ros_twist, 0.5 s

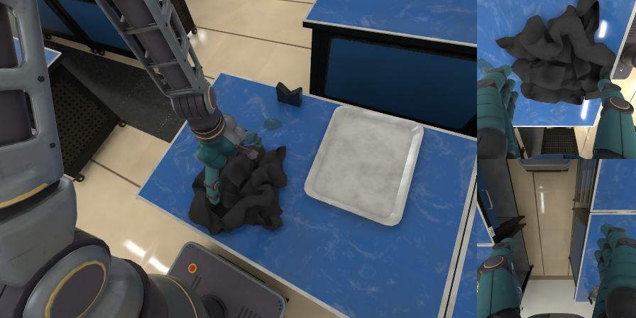R 713 116 348, 0 0 -100, 0 100 0, 202, tips 0 -119 232, 37 116 235, 0 116 235, -37 116 235. L 4 570 125, 0 0 -100, 0 -100 0, 202, tips 0 120 232, 37 -117 234, 0 -117 234, -37 -117 234. Camera 338 351 867, -39 30 -87, 85 48 -22

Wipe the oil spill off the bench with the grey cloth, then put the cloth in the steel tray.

right_twist: {linear: {x: 0.000, y: 0.000, z: 0.000}, angular: {x: 0.00, y: 0.00, z: 0.00}}
right_gripper: {position: 0.202}
right_thumb: {thumb_x: 0.000, thumb_y: 0.000, thumb_z: 0.000}
right_index: {index_x: 0.000, index_y: 0.000, index_z: 0.000}
right_middle: {middle_x: 0.000, middle_y: 0.000, middle_z: 0.000}
right_ring: {ring_x: 0.000, ring_y: 0.000, ring_z: 0.000}
left_twist: {linear: {x: 0.000, y: 0.001, z: -0.059}, angular: {x: 0.00, y: 0.00, z: 0.00}}
left_gripper: {position: 0.202}
left_thumb: {thumb_x: 0.000, thumb_y: 0.000, thumb_z: 0.000}
left_index: {index_x: 0.000, index_y: 0.000, index_z: 0.000}
left_middle: {middle_x: 0.000, middle_y: 0.000, middle_z: 0.000}
left_ring: {ring_x: 0.000, ring_y: 0.000, ring_z: 0.000}
